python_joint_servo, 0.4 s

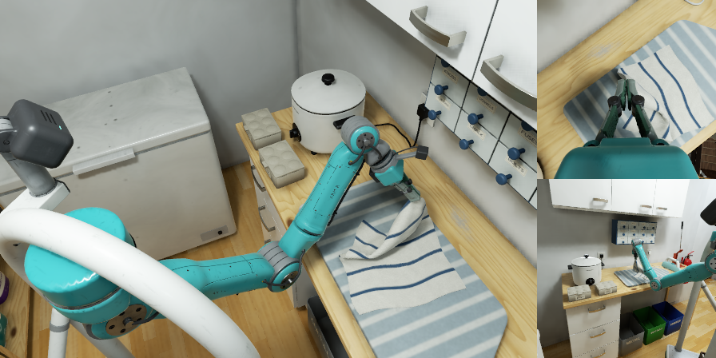R joints 28 45 98 -33 -113 -149, 869 -437 1084, 10 -62 -77, -99 -17 1, 1. Camera 133 -453 1907, 59 35 -73, 42 -90 -9
arm.servo_j([0.492, 0.791, 1.702, -0.576, -1.965, -2.607])
arm.gripper.move(0.001)

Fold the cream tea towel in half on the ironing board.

arm.servo_j([0.434, 0.809, 1.586, -0.528, -1.969, -2.499])
arm.gripper.move(0.000)
